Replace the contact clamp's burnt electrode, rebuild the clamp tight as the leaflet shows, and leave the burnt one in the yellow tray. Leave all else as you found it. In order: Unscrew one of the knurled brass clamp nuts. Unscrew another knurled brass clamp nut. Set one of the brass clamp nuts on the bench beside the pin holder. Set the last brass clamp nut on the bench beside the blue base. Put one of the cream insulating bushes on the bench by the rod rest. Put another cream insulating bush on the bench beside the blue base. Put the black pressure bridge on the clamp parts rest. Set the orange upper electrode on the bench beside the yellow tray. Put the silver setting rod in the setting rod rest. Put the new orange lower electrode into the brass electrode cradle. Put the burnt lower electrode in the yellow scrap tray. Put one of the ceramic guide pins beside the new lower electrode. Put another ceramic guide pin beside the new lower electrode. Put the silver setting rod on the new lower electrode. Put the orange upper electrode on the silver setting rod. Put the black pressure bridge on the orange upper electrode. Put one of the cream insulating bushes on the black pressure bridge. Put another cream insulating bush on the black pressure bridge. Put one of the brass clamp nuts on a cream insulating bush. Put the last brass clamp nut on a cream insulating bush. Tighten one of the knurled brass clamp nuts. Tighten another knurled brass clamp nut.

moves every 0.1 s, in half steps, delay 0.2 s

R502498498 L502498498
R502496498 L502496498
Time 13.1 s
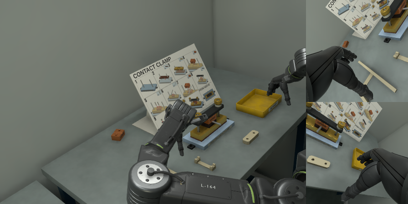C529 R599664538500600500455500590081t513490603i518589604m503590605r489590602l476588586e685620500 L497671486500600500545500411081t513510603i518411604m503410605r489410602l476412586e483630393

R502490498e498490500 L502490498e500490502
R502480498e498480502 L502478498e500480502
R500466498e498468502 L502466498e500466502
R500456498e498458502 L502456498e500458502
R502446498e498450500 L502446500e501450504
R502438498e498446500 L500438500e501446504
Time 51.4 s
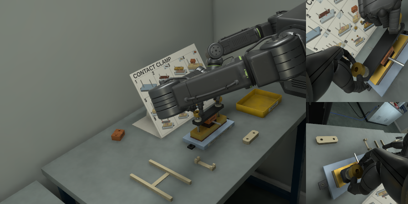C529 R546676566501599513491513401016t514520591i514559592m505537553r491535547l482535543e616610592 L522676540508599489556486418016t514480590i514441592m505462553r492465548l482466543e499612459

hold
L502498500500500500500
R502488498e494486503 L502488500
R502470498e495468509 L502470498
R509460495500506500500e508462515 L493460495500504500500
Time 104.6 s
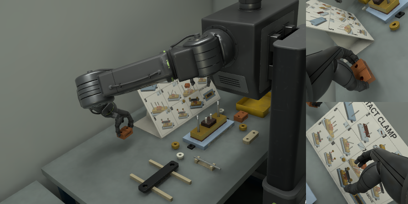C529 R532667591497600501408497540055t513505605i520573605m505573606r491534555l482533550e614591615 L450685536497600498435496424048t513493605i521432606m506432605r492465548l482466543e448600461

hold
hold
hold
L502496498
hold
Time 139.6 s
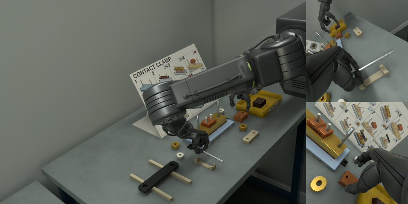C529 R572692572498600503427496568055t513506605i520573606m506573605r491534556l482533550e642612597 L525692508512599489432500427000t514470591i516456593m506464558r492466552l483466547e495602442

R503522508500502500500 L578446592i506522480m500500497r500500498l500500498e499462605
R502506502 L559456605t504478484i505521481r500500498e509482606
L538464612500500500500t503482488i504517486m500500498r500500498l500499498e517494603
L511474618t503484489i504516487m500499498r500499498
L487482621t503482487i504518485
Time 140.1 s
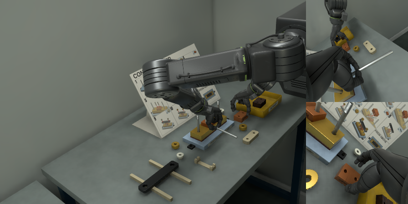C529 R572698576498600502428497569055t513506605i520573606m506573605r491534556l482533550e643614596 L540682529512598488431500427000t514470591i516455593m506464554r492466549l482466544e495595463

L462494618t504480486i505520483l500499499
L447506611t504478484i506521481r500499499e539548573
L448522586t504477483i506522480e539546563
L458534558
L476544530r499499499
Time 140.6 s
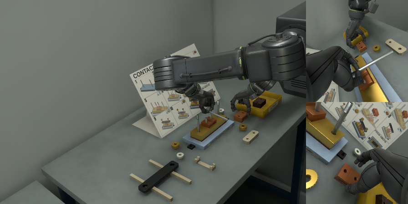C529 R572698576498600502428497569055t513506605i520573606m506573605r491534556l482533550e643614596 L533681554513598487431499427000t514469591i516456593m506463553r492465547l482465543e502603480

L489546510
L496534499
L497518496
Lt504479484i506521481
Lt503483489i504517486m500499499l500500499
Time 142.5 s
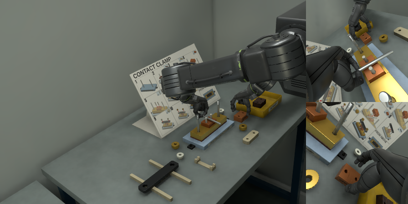C529 R572698575498600502428497569055t513506605i520573606m506573605r491534556l482533550e642614596 L529689558512598488431500427000t514470590i516456592m506462553r491464547l481465543e506610483

L500506500
L500510498
L502510498
L501508496
L501506496
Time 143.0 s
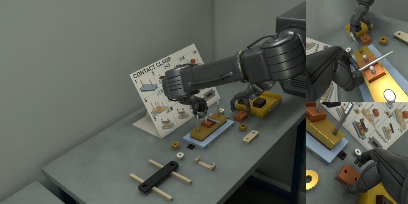C529 R572698575498600502428497569055t513506605i520573606m506573605r491534556l482533550e642614596 L529691558519596482432500427000t514470590i516456592m506462553r491464547l481465543e509613486

hold
hold
hold
R502512498t500502500i500499500m500497500 Lt501491496i502509494
R502524498t500504500i500496500m500495500 Lt501497499i501503498
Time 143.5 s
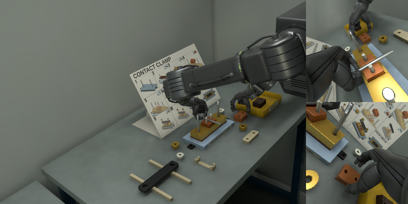C529 R572698575498600502428497569055t513506605i520573606m506573605r491534556l482533550e642614596 L529692558519597482432500427000t515470590i516456592m506462553r491464547l481465543e510614486

R501528496t500504500m500495500 Lt500501500i500499500
R501522496t500504500i500496500m500495500
R502514498t500504500i500496500m500495500 Lt500502500i500498500
Rt500504500i500495500m500495500 L500496498t500503500i500498500
Rt500504500i500495500m500495500 L502476498t500506500i499493500m500501501r500501501l500500501
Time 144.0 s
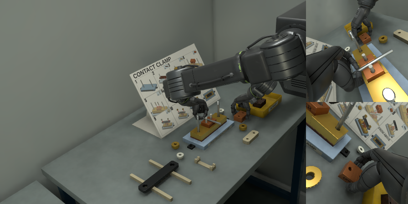C529 R572702575498600502428497569044t513510605i520568606m506567605r491534556l482533550e641617594 L529692558519597482432500427001t515471591i516454593m506462553r491464547l481465543e510614486

Rt500504500i500495500m500495500 L502452498t499510500i498486499m500501505r500500503l500500502
Rt500504500i500494500m500499500 L499424494500498500500t499514501i498483499m500502506r500501504l501502504e468444486
Rt500500499i500499500m500499500 L496408486500492502500t498516503i498483499m500501506r500503504l501501503
Rt501510498i499495499m500494498r500500499 L491402463503478504500t499513503i499487501m500500505r500502505l501501504
Rt501519496i499490498m499489497r500500497l500500498 L485408437505462507500t499507501l501501503
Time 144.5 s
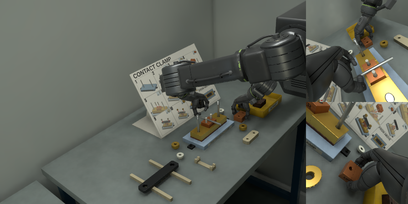C529 R572703575498600502428497569038t513513605i520563606m506563606r491534556l482533550e642617594 L529681557519597483433500425024t514486592i514436592m506464558r491465551l482467546e504606483

Rt502526494i498486497m499486496 L479428410507444509500m500500502
Rm499487496 L475446392510432513500t500500499r500500502l500500501
R501492496t502526493i499486496m500486495r500500498l501500498 L480464402509436509500m500500501l500500501e482372428
R501486496r500500498 L489476421507452505500e499394462
R501480496r500500498l501500498 L496488442502466502500e496460456
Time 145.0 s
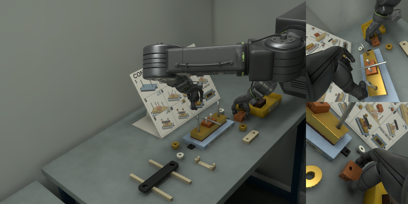C529 R572702575498600502428497569034t513514604i520561605m505561605r492534552l482533547e642617594 L523666539514599497471501404034t513493593i513429593m506463562r491466555l482467550e494581463

R500478498 L498496454500472502500e488524427
R499476496i498487497r500500498l500500498 L496498456501470504500e487556411
R499472494 L492498455503470506500
R498468488e497490507 L489498449503468508500
R493450467m499487496r500501498l500501499e485486506 L483500424500450512500
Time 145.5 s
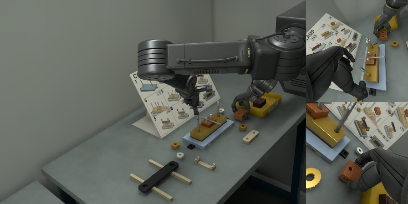C529 R572699575498600502428497569034t512514605i520561605m506561605r492534550l482533545e642615595 L522665530513599500492501400034t513493592i513429593m506463562r491466556l482467550e492582447

R488434445e472490502 L476504400500432516500
R483434434e466496501 L474504405500434516500
R479444438e459500498 L479504426502450514500
R476456443r500501499l500501499e449500497 L487506449499464510500
R472462443498498500500e387446502 L490506461497470507500
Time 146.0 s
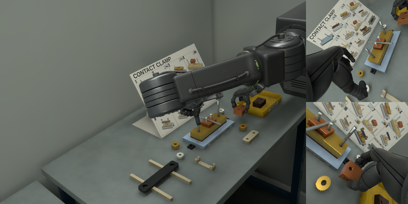C529 R569687564498600503428496569034t512514605i520561605m506561605r492535548l482534544e637614596 L517666513502600504532503405034t513493592i513429593m506463562r491466556l482467550e496593425

R458460443e329392494 L496504472499480504500
R438452444502500500500e304370471
R415452454e330386451
R396456464e375424447
R387470484e417456455
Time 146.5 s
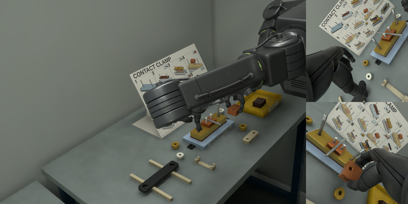C529 R558679552497600502428496569034t512514605i520561605m506561605r492535547l482535543e606596592 L515667507498600503545504411034t513493592i513429593m506463562r491466556l482467550e498594421

R387486504500498500500e442480462
R409504515
R439518515e484522484
R469518508
R489510506
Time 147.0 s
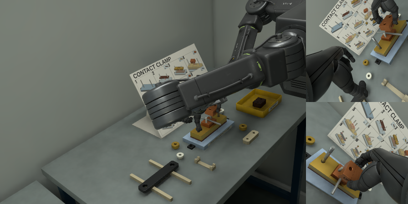C529 R535678552498600503427497569034t512514605i520561605m506561605r492535547l482535543e593592584 L515667507498600503544504410034t513493592i513429593m506463562r491466556l482467550e498594421

hold
hold
hold
hold
hold
hold
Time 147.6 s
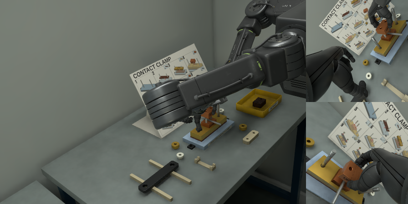C529 R534679553498600503427496568034t512514605i520561605m506561605r492535547l482535543e593595584 L515667507498600503544504410034t513493592i513429593m506463562r491466556l482467550e498594421

R506496501 L504498501
hold
hold
L504500501
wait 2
L504498499
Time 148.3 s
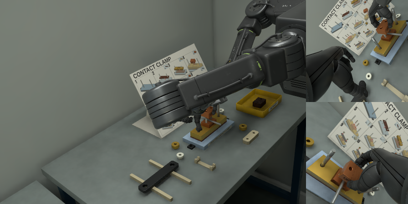C529 R534679553498600503427496569034t512514605i520561605m506561605r492535547l482535543e593595584 L515667507498600503544504410034t513493592i513429593m506463562r491466556l482467550e498594421

Li499500501
Lt500502504i500497506m499500507
Rt503527492r499501499 Lt501508510i503490511m499495524
Lt502514511i503488511m499468540
Lt500515507i505487505m501449535
Lt500509502i504496502m503454519
Lt499505499i503497499m500475502
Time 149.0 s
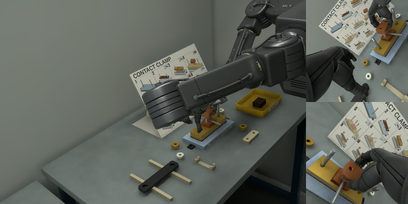C529 R534679553498600503427496568034t513515604i520561605m506561605r491536547l482535543e593595584 L515667507498600503544504410058t514503603i516415605m505450596r491466556l482467550e498594421

Lm500490499
Li501498499
hold
hold
hold
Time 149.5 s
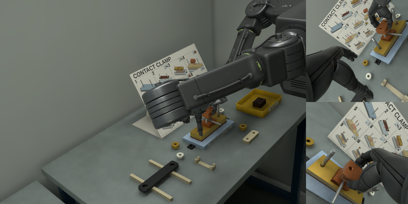C529 R534679553498600503427496568034t513515604i520562605m506562605r491536547l482535543e593595584 L515667507498600503544504410081t513511603i520411604m506411605r491466556l482467550e498594421

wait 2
R502498502 L484504488500494500500t499492501i500506501m500503500
R502502502 L464510475500488500500t499486501i500513501m500508500
R502504502 L438520458500480500500t500484501i500516501m500512500
R502506500 L422530448500476500500t500492500i500512500m500512500
R504510499 L413538442498474502500t500494500m500511500
R504514499 L411546442498472502500t500493500m500502500
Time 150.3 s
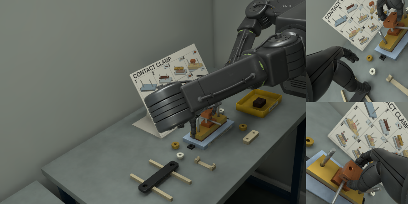C529 R534680553498600503427496568034t513515604i520562605m506562605r491536547l482535543e593595584 L506670502499600503553503415059t513496604i519427605m506422605r491466556l482467550e500594415

R504522501 L413554444500472502500t501485499i500506500m500504499r500500498l500500499
R502528502 L420564447500474500500t500498500i500501500m500501500r501500500l501500500
R502522502 L428574452500478500500t500503500i500499500m500503500r500500501
L442582460500482502500r500500501l500500501e493524521
R504500499 L462580473500488502500
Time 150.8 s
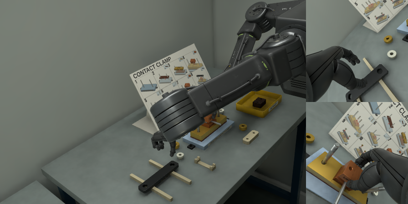C529 R534686553498600503427496569034t513515604i520562605m506562605r491536547l482535543e593599583 L487683490498600503568503427047t513488604i519431605m506428605r492466555l482467550e503596410

L480570485
L493544493
hold
L504504499
hold
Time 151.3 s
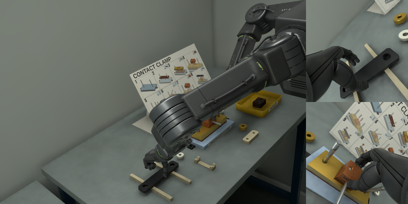C529 R534686553498600503427496568034t513515604i520562605m506562605r491536547l482535543e593600583 L481697486497600503572504431051t513492604i519429605m506429605r492466556l482467550e502601414

hold
hold
R502500500t501514498i499493499m499493498 L502508502t500494500i500505500m500505500
Rt501500500i500499500m500499500 L502518502
Rt500499500i500501500m500501500 L504522501i500505500m500505500
Rt500499500i500502500m500502500 L504518501t500496500i500505500m500505500
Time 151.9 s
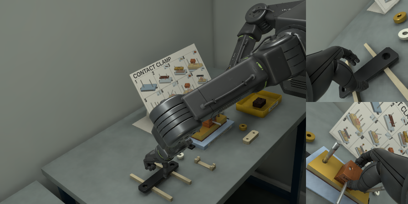C529 R534686553498600503427496568035t513514605i520562606m505562606r491536547l482535543e593600583 L481698486497600503572504431046t513490604i519431605m506431605r492466556l482467550e502602415

Rt500499500i500502500m500502500 L502510502t500496500i500505500m500505500
R504496499t500498500i500503500m500503500 Li500505500m500505500
R504478499t500494500i500506500m500506500r500499503l500498502 Lt500501500i500504500m500505500
R504458501t500496500l500499502e501470508 Li500504500m500505500
R508442503t500498500r500498506l501498505e506458513 Li500504500m499500500
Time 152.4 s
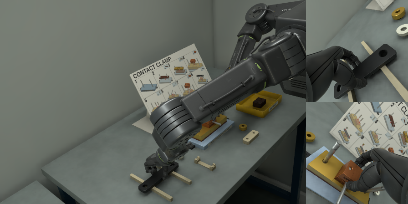C529 R534685553497600503427496568043t513510605i520566606m506566606r491536547l482535543e593599584 L481701486497600503572504431034t513486604i519439605m506439605r492466556l482467550e501604416

R517434508500498500500r500500504l500500503e515450520 Lt501491499i500502500m500503499r500500499l501500499
R541434518500492500500r500500503l500500502e537446533 Lt501481497i500505499m500506498r500500497l501500498
R565438531500486500500r500500502l500500501e566442549 L504494499t502475494i499508498m500510496
R591452542500480500500t500501500l500500501e591448558 L504476501i499509497l501500498
R606464552500476498500r500500502 L507454505t501477494i499512497m499513496r500500498l501500498
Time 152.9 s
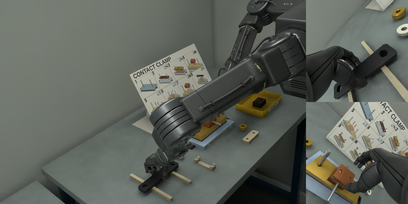C529 R538673555497600503425496567049t513508605i520570606m506570606r491535553l481534547e599589589 L481701486497600503572504431032t513484604i520440605m506440605r492466554l482467549e501604416

R615476554500474498500l500500501e646484558 L517426518500502500500r500500498
R619484554498474498500r500500501e677510552 L529406532r500500498l500500498
R621492554498474500500l501500501e699532532 L546400554r500500498l500500498
R618498552500476500500r500499501e704536512 L560406570
R601500546500478500500e683528492 L571416585r500500498l500500498
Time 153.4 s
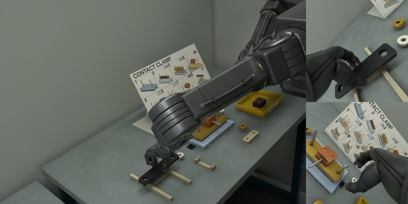C529 R561667566497600502415497552048t513509605i520570606m506570606r491534555l481533549e633586601 L484689490497600503572504431031t513484605i520441605m505441606r492467551l483467546e501598413

R582502539500482500500e647522479 L576428592e472498573
R550502523l500499501e592512481 L579440598500498500500e467502594
R524500511 L581448600t502476493r500499499l500499499e471508609
L581456602e477512620
L583460603e484512630
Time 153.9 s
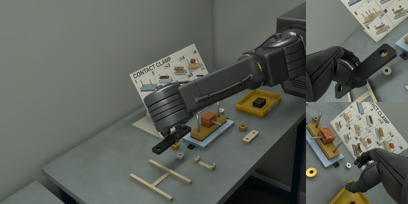C529 R579667574497600501408496540048t513509605i520570606m506570606r491534556l482533550e661591598 L499673509497600502572504431031t513484605i520441605m505441606r492467549l482467544e496597429

L586466605e493512636
L588470605r499499499l500499499e502502643
L590478604e514484658
L588484605e527466664
L583496601500500500500e541450664
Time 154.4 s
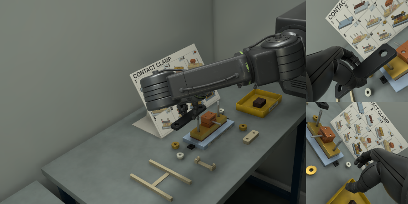C529 R579667575497600501408497540048t513509605i520570606m506570606r491534556l482533550e662591598 L517666532497600502573503431031t513484604i520441605m505441606r492465548l482466543e494599459

L576506592r500499499e554450650
L556520567e553466616
L536528541e538490571
R501498496 L516522516e521504533
L507510503e508508511
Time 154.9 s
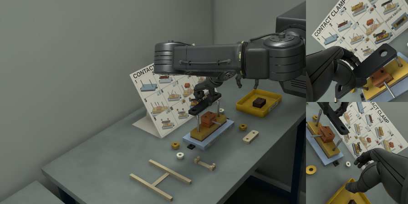C529 R579667575497600501408497540048t513509605i520570606m506570606r491534556l482533550e661591598 L533668552497600501573503431031t513484604i520441605m505441606r491464547l482465543e504591488

Le503502504
hold
hold
hold
hold
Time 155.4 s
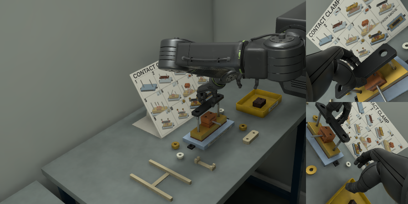C529 R579667575497600501408497540048t513509605i520570606m506570606r491534556l482533550e662591598 L534671554497600502573503431031t513484604i520441605m505441606r491464547l482465543e505592489

R499498494 L497494494
L497494492
hold
hold
hold
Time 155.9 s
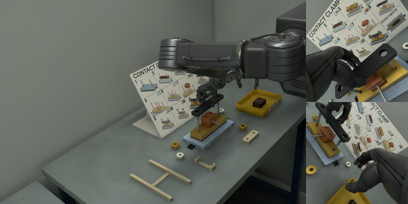C529 R579667575497600501408497540048t513509605i520570606m506570606r491534556l482533550e662591598 L534671553498600502573503431031t513484604i520441605m505441606r491464547l482465543e505592489

hold
Rt499498500i499503500m499496498
Rt499492501i497509501m499484490
Rt500485500i495515500m499473476
Rt500483499i494515498m500472466 Lt503477493i498511497
Rm501483468
Rt500494498i497505498
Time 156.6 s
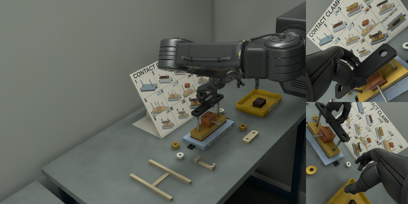C529 R579667575497600501408497540054t512498605i516582606m504548590r491534556l482533550e662591598 L534671553498600502573503431031t513484604i520441605m505441606r491464547l482465543e505592489

Ri499502499
Rm500500497
hold
Rm500500499 Lt500477494
hold
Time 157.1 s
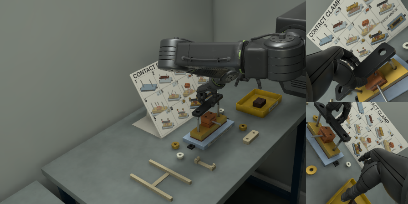C529 R579667575497600501408497540061t512490603i513589604m505537563r491534556l482533550e662591598 L534671553498600502573503431031t514484604i519441605m505441606r491464547l482465543e505592489

hold
hold
R485508506502492500500t500508501i500492501 L501498496
R470518514502484500500t500512498i500485493e478510505 L501500496500498500500
R455528523500478498500t500515492i500483489 L501504496
R447536528500476498500t500513487i500489487 L499504496
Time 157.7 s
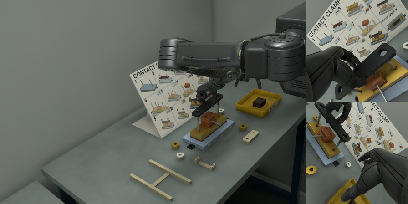C529 R578668575497600501407497538055t513493604i513584604m505537563r491534556l482532550e660591599 L534671553497600502573503431031t513484604i519441605m505441606r491464547l482465543e505592489

R442542532500472498500t501509496i500499501m500500499r500500499 L499506496
R440550535500470498500t500500497i500500498m500499500 L499510496
R438554535500470500500t500501497i500499498 L501520496
R440560533500472500500t500502499i501494496m500500499l501500499 L501532496
R448566530502474500500t500499499i500500498m500501500l501500500 L501538496
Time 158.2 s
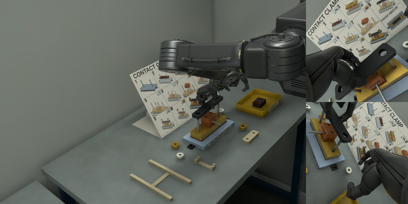C529 R566677583499600500402499518033t513508595i513571595m505536562r491534555l482532550e647593601 L534674553498600502573503432031t513484604i519441605m505441606r491464547l482465543e505594489

R453572525502478500500t500501499 L501538496e511526508
R462572519502482500500t500506497i500496498m500500499r500500499l500500499 L500524498e507516505
R470570516500486500500t500501497i500500499m500499500r500500501l500501500 L502510498t500476493e502506502
R481566511500490500500 Le502504502
R489556506502494500500m500500501r500500501l500500501 L501496496
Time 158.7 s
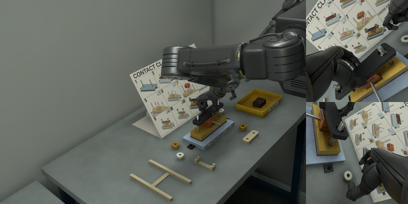C529 R555693589500600500400500501027t513512592i513567591m505537562r491533555l482533549e631598600 L534681553497600502573503432031t513484604i519441605m505441606r491464547l482465543e507599490

R496536501
hold
hold
R501500496500500500500
hold
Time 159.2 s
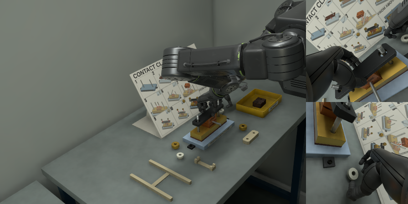C529 R553702591500600500400500497030t513510591i513569591m505537562r491533556l482533550e627603598 L534682553497600502573503432031t512484604i519441605m505441606r491464547l482465543e507599490

hold
hold
R500496498 L502498498t500488498i500505499m500506498
Lt500499500i500500501m500501500
Lt500501500i500499500m500499500
L499496496t500501500i500498500m500498500
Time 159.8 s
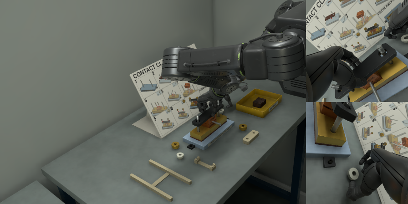C529 R553702591500600500400500497030t513510591i513569591m505537563r491533556l482533550e626603598 L534682553497600502573503432033t512485605i519440606m505440606r491464547l482465543e507599490

L499480496t500502500m500498500
L499464496t500502500i500497500m500497500e494474499
Lt500507500i500492500m500492500r500500502l500500502
L502488498i500491500m500491500r500501503l500501503
L502502498m500493499r500502506l501502505
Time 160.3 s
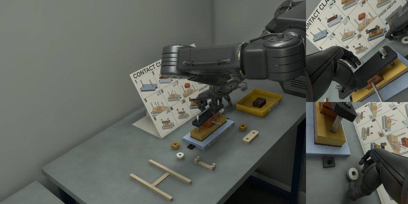C529 R553702590500600500400500497030t513510591i513569591m505537563r491533556l482533550e626603598 L534678553497600502573503432040t512488605i519436606m505436606r491464547l482465543e506596489

Lt500502500l500501503
Lr500500503
Lr500500503l500500501
L500498498t500499500r500500502
Ll501500501
Lt501500500i500499500m500501500
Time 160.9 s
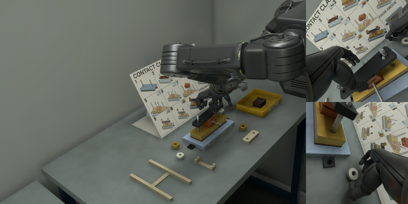C529 R553702590500600500400500497030t513510591i513569591m505537563r491533556l482533550e626603598 L534678553498600502573503432051t512493605i519429605m505429605r492466555l482467548e506596490

Lt500504500i499494500m499509498l500500501
Lt500510500i496488500m499527483
Lt500515499i495485499m500532467r500500501l500500501
Lt500514498i494488498m501523463
Lm501510474l501500501
Li498498499
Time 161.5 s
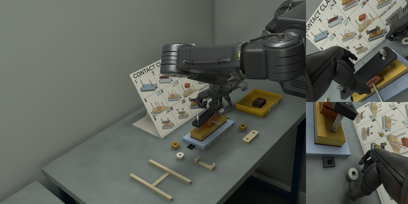C529 R553702591500600500400500497030t513510591i513569591m505537563r491533556l482533550e626603598 L534678553498600502573503432057t513506604i514413605m505461575r492466555l482467549e506596490

Lt500502500m500501496
Lm500500498
hold
hold
hold
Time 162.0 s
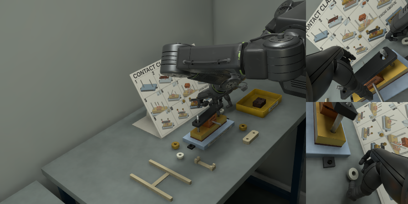C529 R553702591500600500400500497030t513510591i513569591m505537563r491533556l482533550e626603598 L534678553498600502573503432060t512511603i513413604m505464562r492466556l482467550e506596490

L485496478500512500500t500496501i500504501
L465492454500524500500t500492501i500509497
L442492430500540500500t500489497i500512491
L427494411498550498500t500487491i500510489e441474369
L419498400497556496500t500488487i500507488e444486334
L419506396497558496500t500493491i500503494e461504324
